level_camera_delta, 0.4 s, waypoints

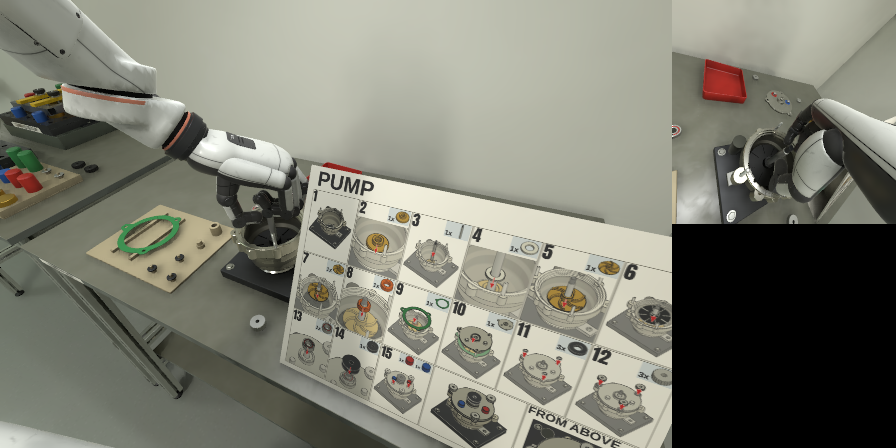R -129 340 436, 3 100 3, 94 -4 33, 16, tips 25 40 155, 25 93 157, 9 62 106, -14 57 94, -30 55 85. Camera 1321, -3 63 78, 100 5 0

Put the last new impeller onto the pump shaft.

R502443508500502499500t500500499i500499500m500500500l500500500
